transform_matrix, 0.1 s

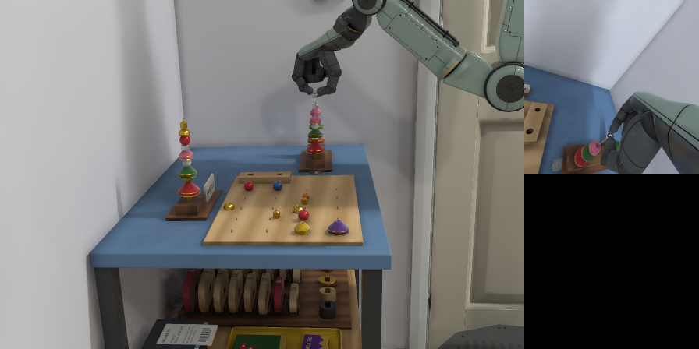R 536 -33 936, 7 -3 -100, 90 -43 7, 4, tips 22 38 129, 24 68 131, 8 53 82, -13 50 73. Base. Camera 276 1308 1155, 27 -92 -29, -96 -27 -4
matrix: 0.430 0.900 0.068 0.536 0.903 -0.429 -0.027 -0.033 0.005 0.074 -0.997 0.936; gripper: 0.004; thumb: 0.022 0.038 0.129; index: 0.024 0.068 0.131; middle: 0.008 0.053 0.082; ring: -0.013 0.050 0.073
base: 0.000 0.000 0.000

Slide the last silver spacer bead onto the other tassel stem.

matrix: 0.430 0.900 0.068 0.536 0.903 -0.429 -0.027 -0.032 0.005 0.074 -0.997 0.923; gripper: 0.000; thumb: 0.022 0.041 0.128; index: 0.024 0.065 0.129
